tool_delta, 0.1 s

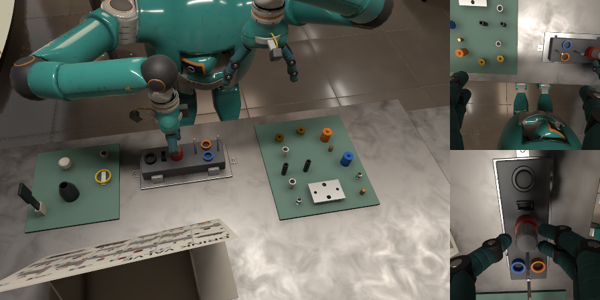R -124 709 512, 0 100 0, -17 0 99, 31, tips 0 -25 146, 12 23 147, -12 23 147. L 80 532 567, 0 100 0, -99 0 -16, 126, tips 0 75 145, 12 -74 147, -12 -74 147. Base. Camera 821, 1 82 57, 100 -1 0

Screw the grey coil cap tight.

R499500500500500449499t500499500i500500500m500500500 L500500500 B500500500
